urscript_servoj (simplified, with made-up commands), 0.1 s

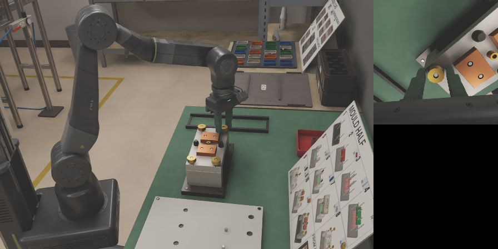R joints -11 28 77 0 75 68, 556 33 96, 0 0 -100, -83 -55 0, 34. Torso joints 354. Camera 349 -964 742, 7 85 -53, 99 -13 -7
servoj([-0.1982, 0.4883, 1.3500, -0.0019, 1.3023, 1.1850])
rq_move(176)
set_torso([0.354])

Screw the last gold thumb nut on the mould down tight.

servoj([-0.1989, 0.4873, 1.3506, -0.0018, 1.3028, 0.6796])
